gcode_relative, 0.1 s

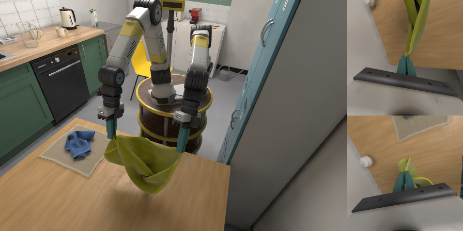R 433 -537 288, 19 -17 -97, -63 74 -25, 6. L 659 -320 346, 34 -31 -89, -26 88 -41, 2. Camera 1045 -583 873, -68 39 -62, 44 90 8

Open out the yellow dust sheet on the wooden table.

T1 G91 G1 X13.6 Y-16.6 Z19.8 A-1.8 B-1.5 C0.7 S4.3
T2 G91 G1 X16.5 Y-11.7 Z9.9 A-4.1 B-1.2 C2.4 S0.5
